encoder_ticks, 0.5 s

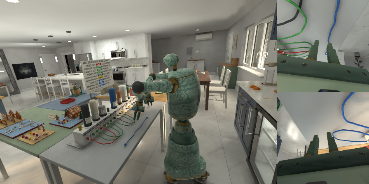R joints 102 -8 -113 95 -128 118 -37, 371 -11 90, 9 -49 -86, 99 17 1, 24. L joints 120 56 -139 132 -148 105 -54, 371 363 93, 8 49 -87, -99 17 0, 24. Torso joints 301. Base. Camera -146 1317 654, 43 -86 -27, -90 -42 -8
3211,1957,758,3133,597,3394,1622,24,3411,2680,465,3548,366,3239,1432,24,301,0,0,2048

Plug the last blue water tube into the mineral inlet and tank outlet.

3154,1911,785,3077,590,3444,1703,24,3386,2776,467,3547,328,3282,1437,24,302,0,0,2048
